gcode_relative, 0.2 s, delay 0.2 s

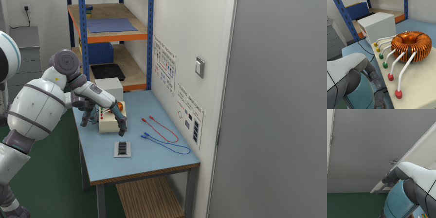R 654 -112 1304, 0 0 -100, 100 0 0, 119, tips 21 -14 152, 30 130 154, 6 130 154. L 294 614 841, 27 4 -96, 38 -92 6, 0, tips 22 -43 133, 27 -68 137, 9 -56 78. Base. Camera 1094 -1122 1974, -19 86 -48, 97 24 4

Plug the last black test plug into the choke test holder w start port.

T2 G91 G1 X-2.9 Y-0.7 Z0.0
